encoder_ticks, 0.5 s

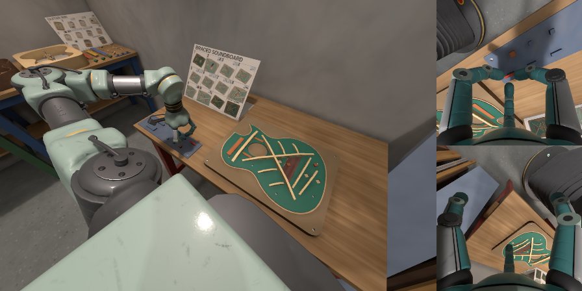R joints 122 66 -99 132 -107 119 95, 331 -299 220, 0 0 -100, -35 94 0, 142, tips 0 -82 147, 71 41 147, -71 41 147. L joints 68 99 -74 129 -122 101 97, 273 469 74, 0 0 -100, -14 99 0, 19, tips 0 17 133, 16 -9 132, -15 -9 133. Torso joints 360. Base. Head 45 50. Camera 77 55 531, 45 46 -77, 71 -71 0
3432,2803,926,3545,825,3403,3128,142,0,-82,147,71,41,147,-71,41,147,2820,3172,1210,3511,661,3194,3155,19,0,17,133,16,-9,132,-15,-9,133,360,0,0,2048,2560,2615

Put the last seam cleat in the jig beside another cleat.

3434,2802,926,3543,826,3406,3126,142,0,-82,147,71,41,147,-71,41,147,2827,3199,1133,3499,663,3113,3166,19,0,17,133,16,-9,132,-15,-9,132,359,0,0,2048,2560,2615
